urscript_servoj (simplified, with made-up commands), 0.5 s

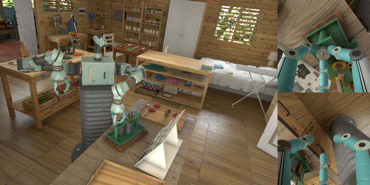R joints 115 54 -83 110 -121 142 22, 410 -286 328, 0 0 -100, -96 29 0, 46, tips 0 -31 147, 27 16 147, -27 15 146. L joints 107 11 -112 64 -97 98 -128, 603 69 182, 0 0 -100, -84 -55 0, 23, tips 0 17 145, 18 -8 146, -17 -11 146. Torso joints 426. Base. Camera 1612 -158 910, -85 30 -43, 28 95 10
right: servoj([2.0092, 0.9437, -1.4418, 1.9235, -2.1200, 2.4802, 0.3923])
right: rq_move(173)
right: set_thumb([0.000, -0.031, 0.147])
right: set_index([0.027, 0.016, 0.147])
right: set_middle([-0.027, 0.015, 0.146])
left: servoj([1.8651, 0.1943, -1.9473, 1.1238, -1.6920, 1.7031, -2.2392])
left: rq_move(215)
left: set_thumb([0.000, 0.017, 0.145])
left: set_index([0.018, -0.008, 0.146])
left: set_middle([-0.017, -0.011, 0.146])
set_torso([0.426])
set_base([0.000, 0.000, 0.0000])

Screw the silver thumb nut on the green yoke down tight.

right: servoj([2.0084, 0.9429, -1.4427, 1.9215, -2.1206, 2.4795, 0.3912])
right: set_middle([-0.027, 0.016, 0.146])
left: servoj([1.8742, 0.1945, -1.9658, 1.1257, -1.6710, 1.6904, -2.8768])
left: rq_move(208)
left: set_thumb([0.000, 0.020, 0.146])
left: set_index([0.021, -0.009, 0.146])
left: set_middle([-0.019, -0.012, 0.146])
set_base([0.000, 0.000, 0.0005])
